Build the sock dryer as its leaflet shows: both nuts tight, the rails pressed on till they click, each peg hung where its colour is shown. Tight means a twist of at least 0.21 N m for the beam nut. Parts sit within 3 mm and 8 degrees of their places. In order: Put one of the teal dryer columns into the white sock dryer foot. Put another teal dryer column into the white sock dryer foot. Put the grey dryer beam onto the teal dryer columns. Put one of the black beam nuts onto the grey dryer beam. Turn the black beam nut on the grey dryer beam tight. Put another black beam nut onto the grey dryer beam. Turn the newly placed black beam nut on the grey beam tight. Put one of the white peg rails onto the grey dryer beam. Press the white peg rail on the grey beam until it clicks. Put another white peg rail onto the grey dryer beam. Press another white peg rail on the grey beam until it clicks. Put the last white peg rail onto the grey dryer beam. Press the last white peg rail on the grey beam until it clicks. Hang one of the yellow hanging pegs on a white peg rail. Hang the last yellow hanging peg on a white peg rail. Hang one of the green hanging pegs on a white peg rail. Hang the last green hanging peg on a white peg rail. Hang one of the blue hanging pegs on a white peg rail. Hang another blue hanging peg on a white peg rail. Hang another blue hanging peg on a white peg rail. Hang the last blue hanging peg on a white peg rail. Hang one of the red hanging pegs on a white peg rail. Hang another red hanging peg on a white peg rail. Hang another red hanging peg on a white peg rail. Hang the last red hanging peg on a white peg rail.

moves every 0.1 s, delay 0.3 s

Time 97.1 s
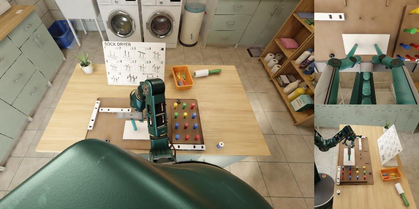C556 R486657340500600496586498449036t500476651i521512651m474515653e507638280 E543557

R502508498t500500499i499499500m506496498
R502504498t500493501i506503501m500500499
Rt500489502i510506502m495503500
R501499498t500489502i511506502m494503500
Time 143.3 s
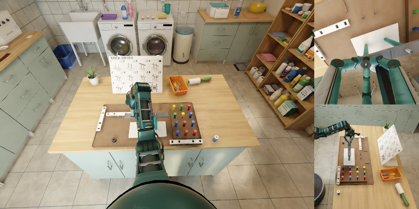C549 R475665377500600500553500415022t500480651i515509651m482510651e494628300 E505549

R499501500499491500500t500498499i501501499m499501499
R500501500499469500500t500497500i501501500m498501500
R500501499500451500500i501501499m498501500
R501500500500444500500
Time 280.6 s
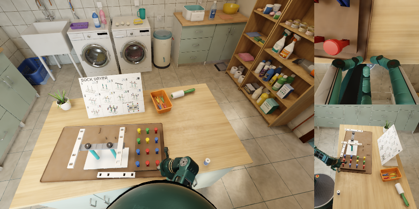C549 R518712308496600505593505464022t500480652i516510652m484510652e503650242 E505549

R505500497
R506500497
R507500499t500501500
R512500502500499500500
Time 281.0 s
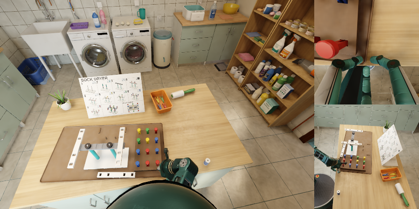C549 R518713307496600505593505464022t500480653i516510652m483510652e503650242 E505549

R518499504
R524500506500498500500
R528501508t500509497
R531504509500499498500t500513496
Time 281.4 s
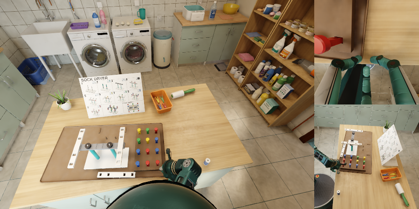C549 R523713307495600505594506466026t500474655i516510652m483510652e505650244 E505549

R536504511501499497500
R540504514t500524494
R544503517502502495500t500533492
R547503519502503494500t500542491
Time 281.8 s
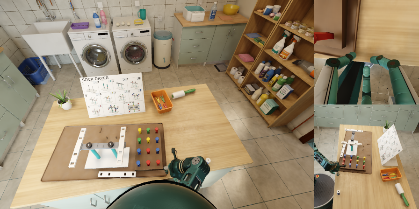C548 R529713308492600504595509471037t500458657i516510652m483510652e510650250 E505549

R547502517501503494500t500550488
R546503514t500554486
R547503512501504493500t500558483
R548503511501503493500t500559482
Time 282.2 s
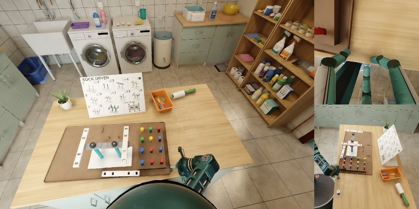C548 R540713310490599504596511476046t500445658i516510652m483510652e518648256 E505549

R549503511t500559481
R547504511500503493500
R543503509500503493500t500559481
R537503507t500557483
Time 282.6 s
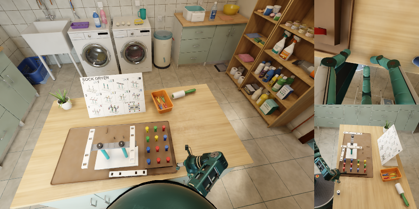C548 R551713313489599504597511478045t500446657i516510652m483510652e529645264 E505549

R532503506501504493500t500557482
hold
hold
hold
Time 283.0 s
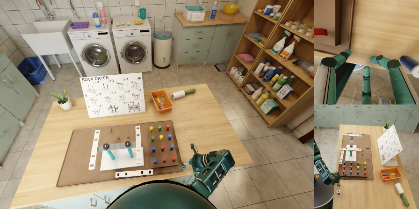C549 R557713314489599504597511480044t500447657i516510652m483510652e533643266 E505549

Rt500557481
hold
hold
hold
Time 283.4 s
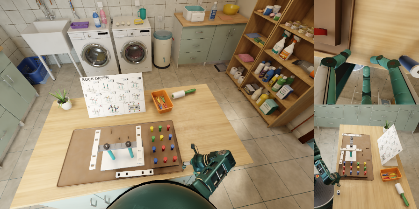C548 R557713315489599505597511480044t500447657i516510652m483510652e534642267 E505549

hold
hold
Rt500558481
hold
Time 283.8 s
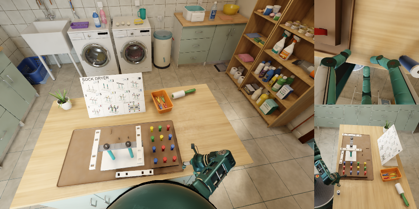C548 R557713315489599505597511480044t500447657i516510652m483510652e534642267 E505549

hold
hold
hold
hold
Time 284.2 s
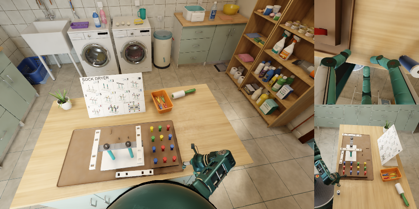C548 R557713315489599505597511480044t500447657i516510652m483510652e534642267 E505549

Rt500558480
hold
hold
hold
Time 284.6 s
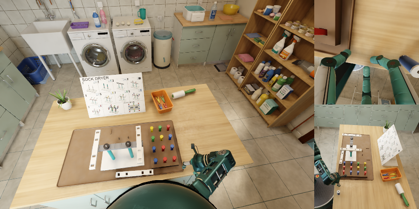C548 R557713315489599505597511480044t500447657i516510652m483510652e534642267 E505549

hold
hold
hold
hold
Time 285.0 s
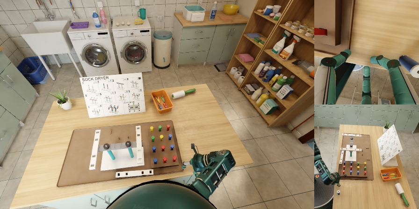C548 R557713315489599505597511480044t500447657i516510652m483510652e534642267 E505549

hold
hold
hold
Rt500559479
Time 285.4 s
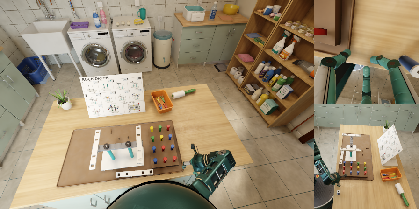C548 R557713315489599505597511480044t500447657i516510652m483510652e534642267 E505549

hold
hold
hold
hold
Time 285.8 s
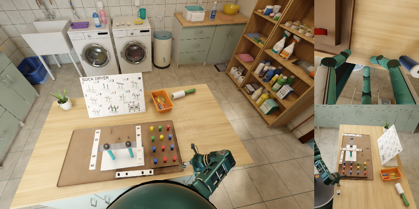C548 R557713315489599505597511480044t500447657i516510652m483510652e534642267 E505549

hold
hold
hold
hold
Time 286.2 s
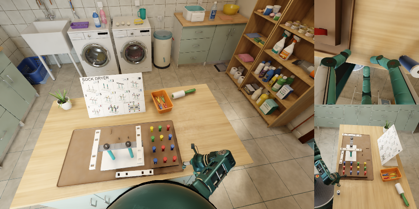C548 R557713315489599505597511480044t500447657i516510652m483510652e534642267 E505549

hold
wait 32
R516503504
R507503503
R499503502t500557479
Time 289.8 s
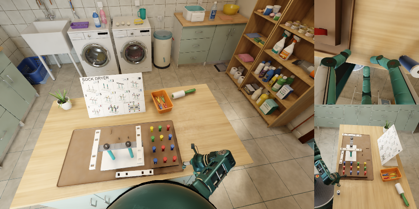C548 R557713315489599505597511480044t500447657i516510652m483510652e534642267 E505549

R495503500t500553479
R494501498t500546479
R493497497499503495500t500540480
R496487495499507496500t500537479
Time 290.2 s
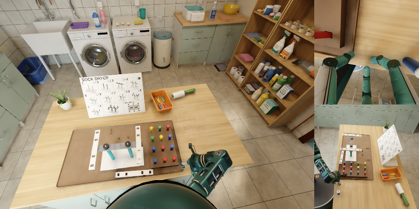C549 R551713315491599506597510479033t500464655i516510652m483510652e527645263 E505549

R499478495499511498500
R495484495499515500500t500490509
R493494499498519500500t500475517i501501500
R491500499497526500500t500474516
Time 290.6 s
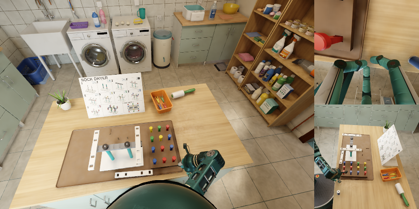C549 R546711313495600505596506474010t500502639i517510652m483510652e521647259 E505549

R491501498497534499500t500485507m499501500
R492501496498538499500
R493500496498539499500
R493500496498538499500t500498500i501500500m499501500
